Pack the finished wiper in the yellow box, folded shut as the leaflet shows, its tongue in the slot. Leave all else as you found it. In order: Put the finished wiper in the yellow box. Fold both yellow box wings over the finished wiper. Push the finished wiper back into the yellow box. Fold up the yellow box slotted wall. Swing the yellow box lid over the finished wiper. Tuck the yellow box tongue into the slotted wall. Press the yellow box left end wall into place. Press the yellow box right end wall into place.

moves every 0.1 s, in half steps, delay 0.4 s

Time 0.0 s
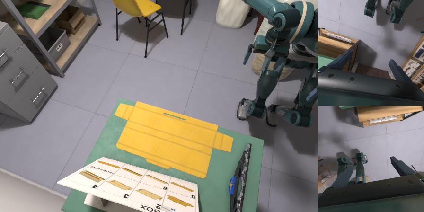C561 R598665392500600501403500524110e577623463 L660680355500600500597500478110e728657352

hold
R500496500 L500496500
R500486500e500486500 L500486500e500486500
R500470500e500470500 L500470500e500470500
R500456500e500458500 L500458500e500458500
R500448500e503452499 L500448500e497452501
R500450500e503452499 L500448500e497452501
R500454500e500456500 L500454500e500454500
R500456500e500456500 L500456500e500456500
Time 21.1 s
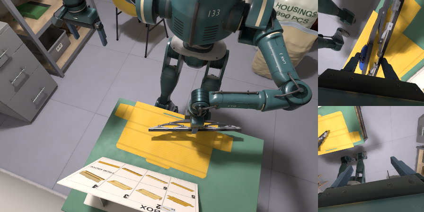C561 R429632396500600501405500532110e414591468 L529703340501600500499500400062e605643341

L458508505500518500500
L461512504500518500500
L465514504500516500500
L468514503
L471516502
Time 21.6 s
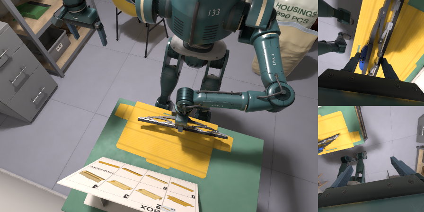C561 R429632396500600501405500532110e414590468 L516705342500600500478500402062e592644339

L478520501
L484522501
L488522501
L494520499
L496512498
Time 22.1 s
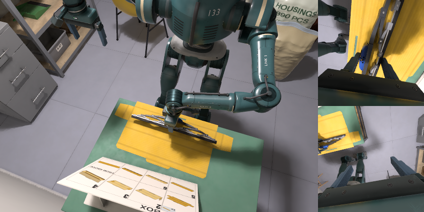C561 R429632396500600501405500532110e414590468 L507709343501600500469500405062e583646340

hold
hold
hold
L500500500500502500500
L500502500
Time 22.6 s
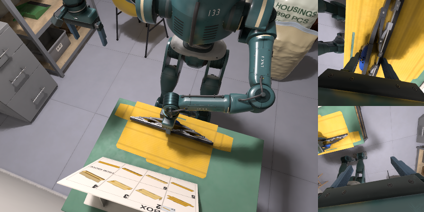C561 R429632396500600501405500532110e414590468 L505714343500600500469500405062e580649341

L500504500
L499506502
hold
L499504502
L500504500499500502500
L500506500
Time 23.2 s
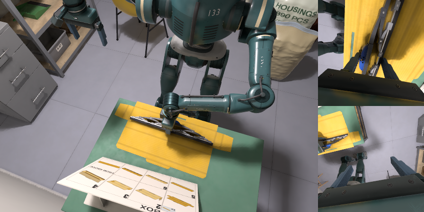C561 R429632396500600501405500532110e414590468 L505715343500600500469500405062e580649341

L500504500
L500504500
L500504500
L500506500
hold
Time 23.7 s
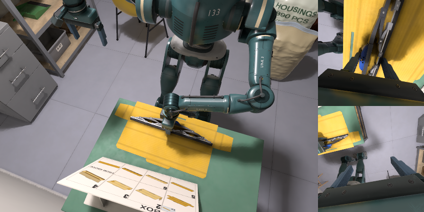C561 R429632396500600501405500532110e414590468 L505716343500600500469499405062e580650341

L500500500
hold
hold
hold
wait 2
L500500500500500500516
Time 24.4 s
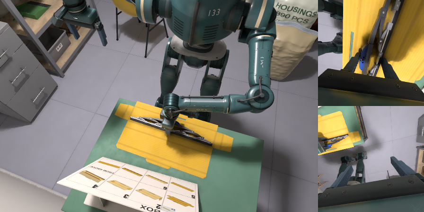C561 R429632396500600501405500532110e414590468 L505716343500600500469499405062e580650341

hold
L500500500501500498500
hold
hold
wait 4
L500502500
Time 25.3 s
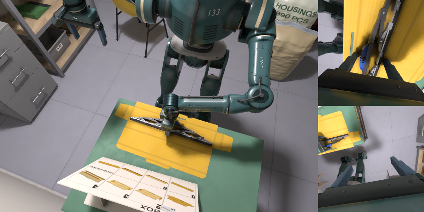C561 R429632396500600501405500532110e414590468 L505716343500600500469500405078e579650341

L500504500
L500508500
hold
L500510500
L500508500
hold
hold
hold
L502508505
L503508508
L504508511
L504508511
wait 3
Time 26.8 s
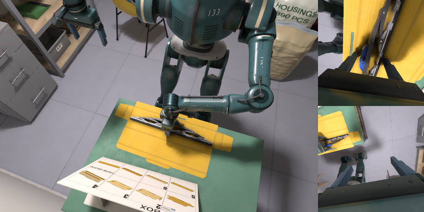C561 R429632396500600501405500532110e414590468 L505716344500600500469500405077e579650341

L502508505
L503508508
L504508511
L506508511
L505508513
L506508516
L508508517
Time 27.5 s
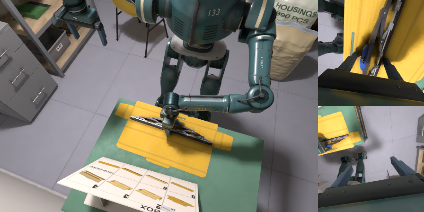C561 R429632396500600501405500532110e414590468 L505716345500600500469500405077e580651341

L508508517
L507508519
L508508521
L509508519
L509508519
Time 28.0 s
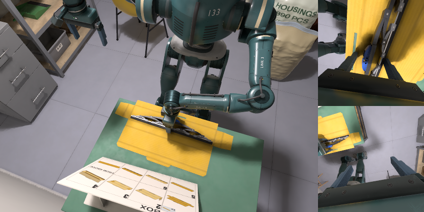C561 R429632396500600501405500532110e414590468 L506716348500600500469500405077e580651341

L507508519
L507508519
L507508519
L508508517
L508506517
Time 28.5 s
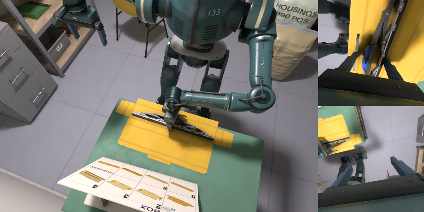C561 R429632396500600501405500532110e414590468 L508716352500600500469500405077e582651342

L507506514
L505508513
L504508511
L505508509
hold
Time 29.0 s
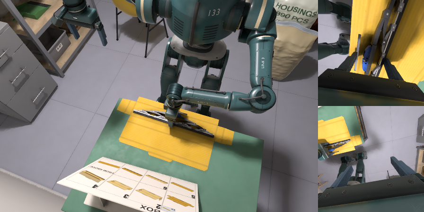C561 R429632396500600501405500532110e414590468 L509717355500600499469499405078e582652342

hold
hold
L501500503
L503502503503500499530
L501502503503498499500
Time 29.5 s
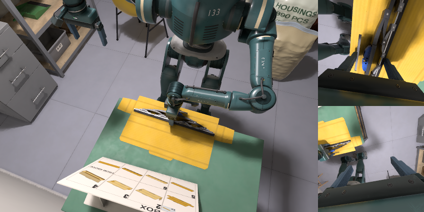C561 R429632396500600501405500532110e414590468 L509717357500600499469499405078e583652342

hold
hold
hold
hold
hold
